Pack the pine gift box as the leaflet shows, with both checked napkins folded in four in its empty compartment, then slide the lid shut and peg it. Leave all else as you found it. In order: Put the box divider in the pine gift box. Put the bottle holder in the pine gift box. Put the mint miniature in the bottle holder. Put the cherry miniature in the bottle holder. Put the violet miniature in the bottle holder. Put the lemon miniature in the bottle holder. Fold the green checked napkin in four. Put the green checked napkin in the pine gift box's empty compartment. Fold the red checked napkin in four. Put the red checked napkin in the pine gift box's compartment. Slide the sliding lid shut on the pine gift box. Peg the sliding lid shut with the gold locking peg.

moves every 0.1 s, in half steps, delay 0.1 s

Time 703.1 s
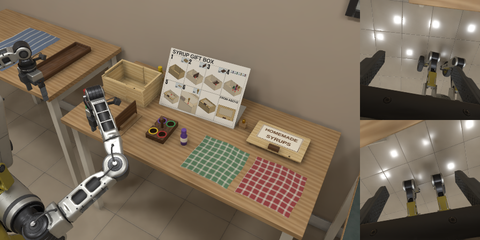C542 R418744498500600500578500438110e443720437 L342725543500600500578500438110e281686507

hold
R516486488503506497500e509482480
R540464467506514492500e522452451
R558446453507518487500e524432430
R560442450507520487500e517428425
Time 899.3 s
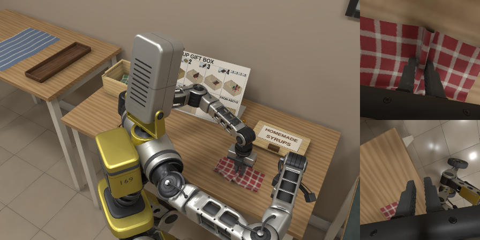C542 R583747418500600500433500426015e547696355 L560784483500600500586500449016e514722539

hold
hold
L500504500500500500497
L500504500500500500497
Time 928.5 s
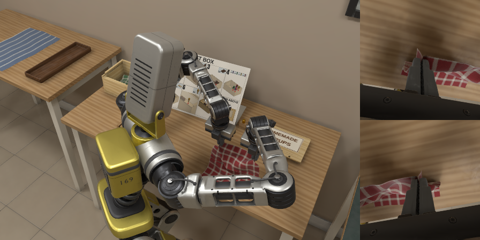C542 R571751475511598518585500447002e565689392 L539751495511598518584500446002e505689550

R519536529 L521534530
R522536532 L521534530
R519536532 L519536532
R519536532499500499500 L519536532
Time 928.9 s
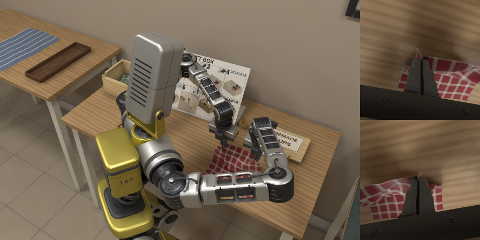C542 R575759481510598517585500447002e567693400 L543758501511598518585500447002e504694554

R519536532 L519536532497500500500
R519536529500500500500 L519536532
R519536529 L519538532
R521536530499500501500 L521538530
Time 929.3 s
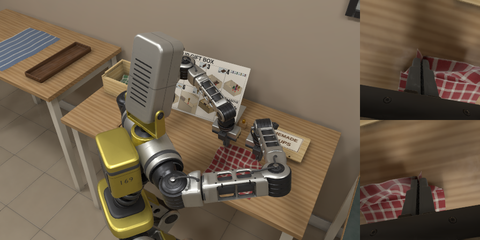C542 R579767488510598517585500447002e568698407 L547767508510598516584500446002e502699557

R518534530 L519534529499500501500
R518530527 L516530529
R518526527 L516528526
R518526527500500500500 L516526526
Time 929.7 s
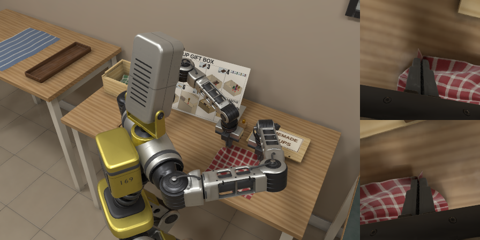C542 R583774494510598516585500447002e567703415 L551774515510598516584500446002e500704559

R518528527499500501500 L516526526499500501500
R518528527 L518528527e497508503
R516524526 L516526526
R514522520 L515522522
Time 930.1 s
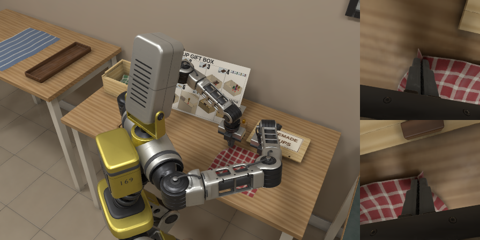C542 R587780500509599515585500447002e566708423 L555780520509598515584501446002e500707560

R508516514 L510518513
R501516507 L506514503
R497512503 L503512497
R496510501 L503510497
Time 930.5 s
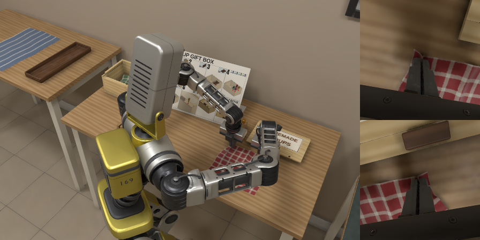C542 R588784503509598515585500447002e565711427 L557784522509598515584500446002e500709560

L503506497
L501506499
hold
hold
R501506499500500500514 L497504503500500500515
